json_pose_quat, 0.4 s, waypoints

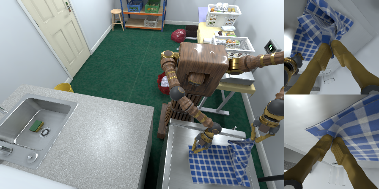R 582 39 871, 46 -32 -83, 60 80 3, 2. L 523 287 1090, 34 3 -94, 54 81 22, 2. Camera 876 -213 1796, -58 -17 -79, -23 97 -4
{"right": {"position": [0.582, 0.039, 0.871], "rotation": [0.280, 0.304, 0.907, -0.080], "gripper": 0.002}, "left": {"position": [0.523, 0.287, 1.090], "rotation": [0.159, 0.297, 0.939, 0.069], "gripper": 0.002}}

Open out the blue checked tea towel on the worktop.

{"right": {"position": [0.582, 0.040, 0.877], "rotation": [0.279, 0.308, 0.906, -0.080], "gripper": 0.000}, "left": {"gripper": 0.003}}
